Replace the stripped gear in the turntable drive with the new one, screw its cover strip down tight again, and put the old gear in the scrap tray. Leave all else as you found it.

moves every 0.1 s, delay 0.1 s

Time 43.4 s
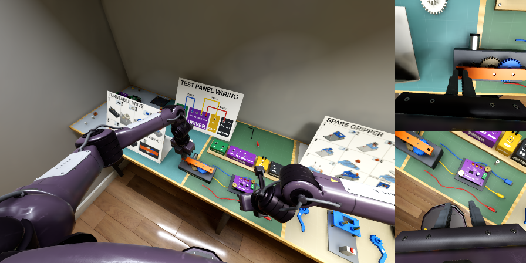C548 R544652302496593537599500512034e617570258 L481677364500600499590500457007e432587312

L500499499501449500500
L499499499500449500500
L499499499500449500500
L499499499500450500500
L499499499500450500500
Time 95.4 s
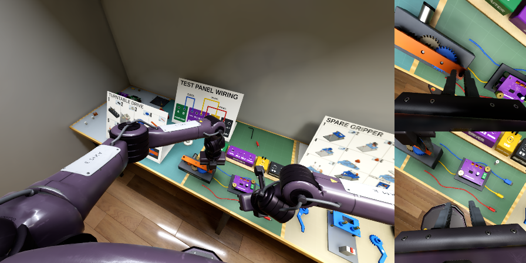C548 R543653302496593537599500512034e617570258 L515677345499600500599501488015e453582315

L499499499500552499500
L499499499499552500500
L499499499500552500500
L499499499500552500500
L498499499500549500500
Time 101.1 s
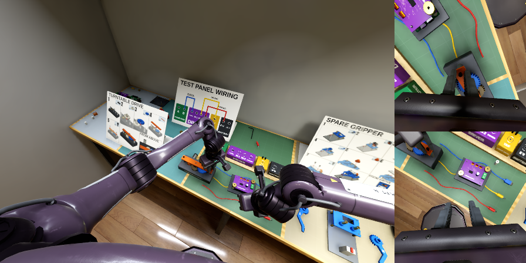C548 R544652302496593537599500512034e617570258 L515677345499600500412500452015e454602302

L499492499500541500500
L499491499500548500500e498486511
L498489500500543500500e496481515
L495488501499536500527e494479515
L491488503499538500500e492478515
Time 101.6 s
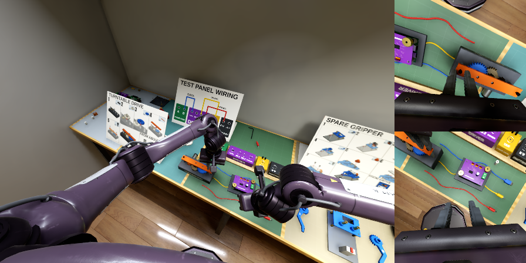C548 R544653302496593537599500512034e617570258 L515673346499600501403499524015e452596307

L487488506500543500500e487472517
L482489508500545500500e486465519
L478492510499545500500e486460518
L477496510499546500500e489468513
L478499509500546500500e490480507
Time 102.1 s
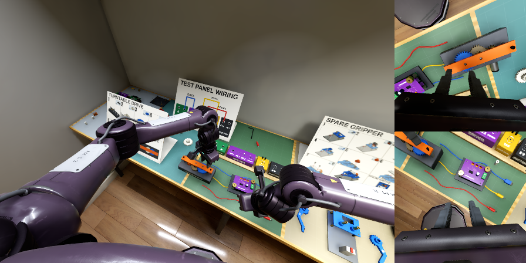C548 R544653302496593537599500512034e617570258 L507668350500600501451499587040e444579317

L482502507500546500500
L485504506500545500500
L489505505500539500500
L493506502500531500500
L497504500500518500500
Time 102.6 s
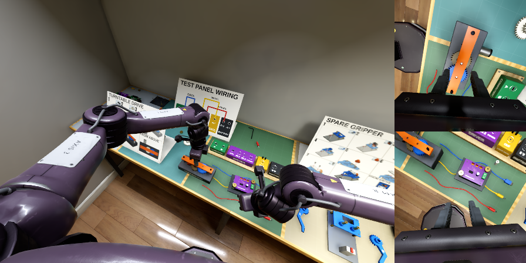C548 R544653302496593537599500512034e617570258 L498670354500600500532500595042e440572319

hold
L499499499
hold
L499499499500500500500
hold
L499503499
L499510499
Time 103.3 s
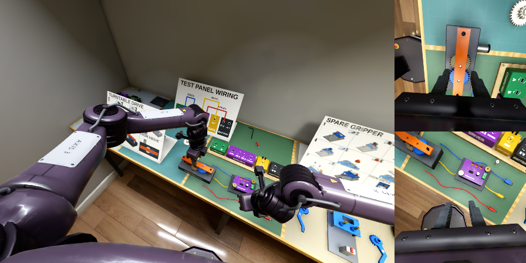C548 R544653302496593537599500512034e617570258 L497671355500600500547500588042e440572319

L500515498
L500515498500501499500
L500513498
L499509498
L499506499500500500500
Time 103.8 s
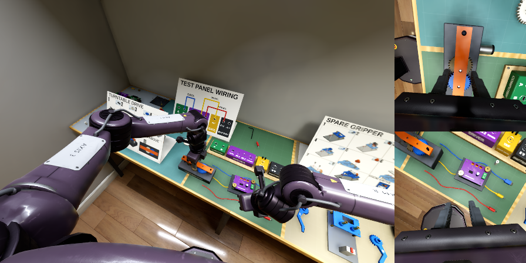C548 R544653302496593537599500512034e617570258 L498678354500600500548500588042e442575318

L499505499
L499503499
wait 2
L499499498500500500460
L499499499500500500460
L499499499500500500460
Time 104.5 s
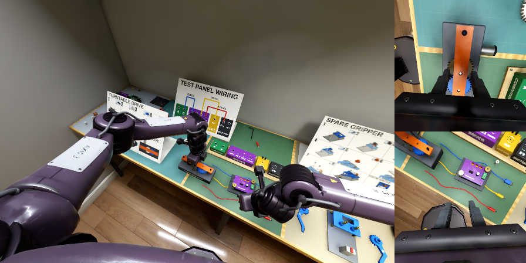C548 R544653302496593537599500512034e617570258 L498681354500600500548500588042e443577317

hold
L500499499500500500469
hold
hold
hold
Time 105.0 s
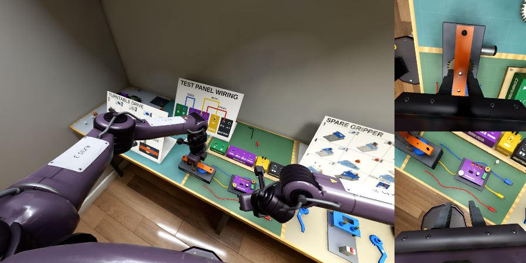C548 R544653302496593537599500512034e617570258 L498681354500600499548500588025e443577317

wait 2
L499497498
L499495498
L499495499
L499496499
L499497499
L499497499
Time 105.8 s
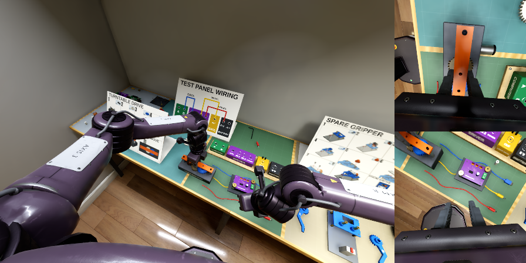C548 R544653302496593537599500512034e617570258 L498679354500600500548500588025e443576318

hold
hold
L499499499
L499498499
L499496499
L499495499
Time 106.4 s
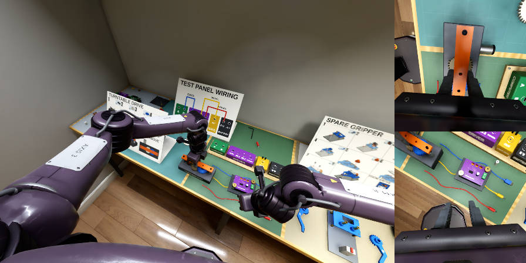C548 R544653302496593537599500512034e617570258 L498678354500600500548500588025e443576318

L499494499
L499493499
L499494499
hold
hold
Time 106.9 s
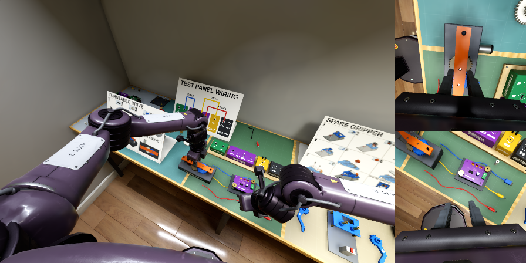C548 R544653302496593537599500512034e617570258 L498676354500600500548500588022e441574318

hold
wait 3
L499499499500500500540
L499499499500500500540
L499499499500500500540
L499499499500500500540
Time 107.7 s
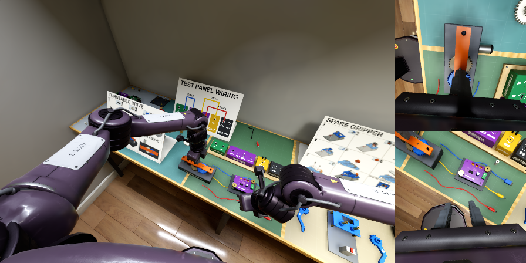C548 R544653302496593537599500512034e617570258 L498676354500600499548501588000e442574318

L499499499500500500527
hold
hold
hold
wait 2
L499505498
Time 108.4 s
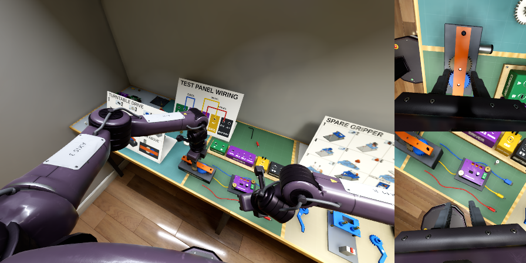C548 R544653302496593537599500512034e617570258 L498676355500600499548501588042e442574318

L499510498501500499500
L499510498
L499507499
L499505499
L499503498
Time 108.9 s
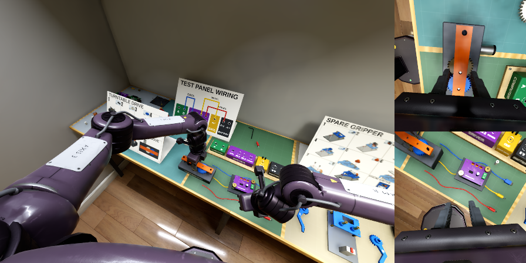C548 R544653302496593537599500512034e617570258 L498680354501600500548500588042e442576318

L499501499
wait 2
L499499499500500500460
L499499499500500500460
L499499498500500500460
hold
L499499499
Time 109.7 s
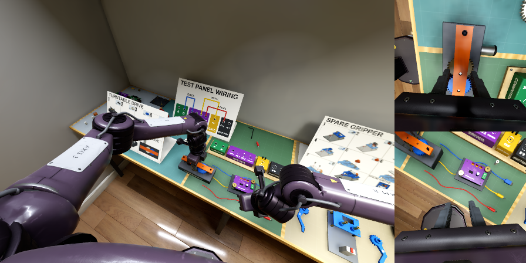C548 R544653302496593537599500512034e617570258 L498681354500600500548500588042e443577317

L499499499500500500471
L499499499
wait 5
L499497499
L499496499
L499496499
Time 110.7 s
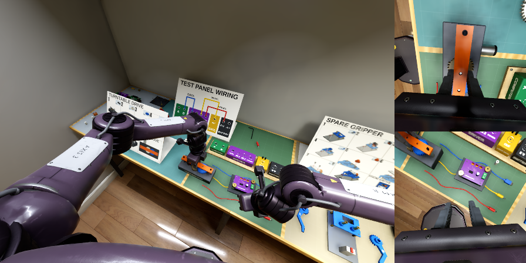C548 R544653302496593537599500512034e617570258 L498681354500600500548500588025e443577317

L499496499
L499496499
L499495499
hold
hold
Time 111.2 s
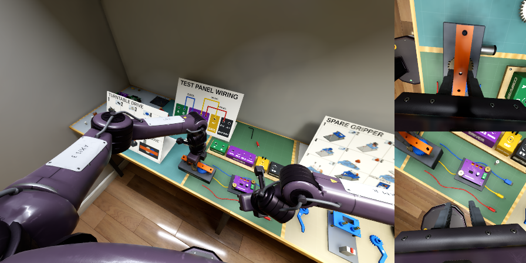C548 R543653302496593537599500512034e617570257 L498680354500600500548500588025e442576317

L499495498
L499498498
L499498499
L500497499
L500494499
